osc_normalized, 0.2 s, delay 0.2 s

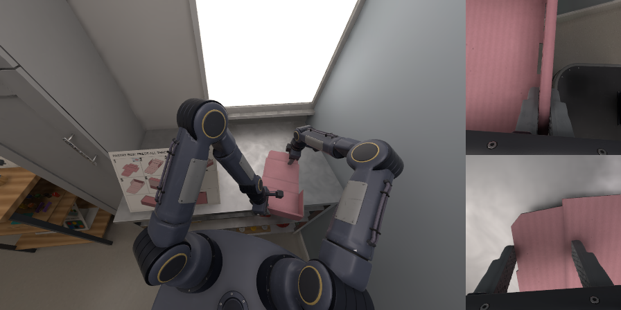R 645 -191 29, 15 -1 -99, -99 5 -15, 61. L 317 -85 27, -2 -42 -91, -100 5 -1, 9. Base. Head 12 52. Camera 47 15 740, 60 13 -79, 21 -98 0

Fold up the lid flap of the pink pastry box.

[-0.085, 0.003, 0.061, 0.008, 0.065, 0.003, -0.08, 0.003, 0.005, -0.001, 0.004, 0.011, 0.003, 1.00, 0.000, 0.000, 0.000, 0.000, 0.000]
